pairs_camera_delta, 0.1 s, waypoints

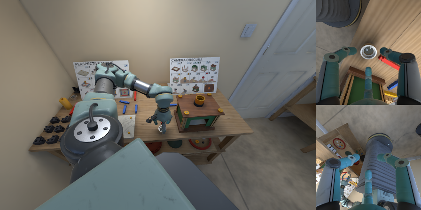R 514 345 51, -18 52 83, -77 46 -45, 49, tips 0 -33 147, 28 16 147, -28 16 146. L 28 125 639, 0 71 71, -91 -29 30, 64, tips 0 40 147, 35 -20 147, -35 -20 147. Base. Head 50 45. Camera 603, 0 -71 -71

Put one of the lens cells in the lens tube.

R: position x=+0 y=+0 z=+0 grip=-1 thumb thumb_x=+0 thumb_y=+1 thumb_z=+0 index index_x=+0 index_y=+0 index_z=+0 middle middle_x=+0 middle_y=+0 middle_z=+0 | L: position x=+1 y=+21 z=+24 rotation rx=-0.1 ry=+0.0 rz=+0.2 grip=+1 thumb thumb_x=+0 thumb_y=+0 thumb_z=+0 index index_x=+0 index_y=+0 index_z=+0 middle middle_x=+0 middle_y=+1 middle_z=+0 | base forward=+0 left=+0 turn_left=+0.0 | head pan=-0.8 tilt=+0.3
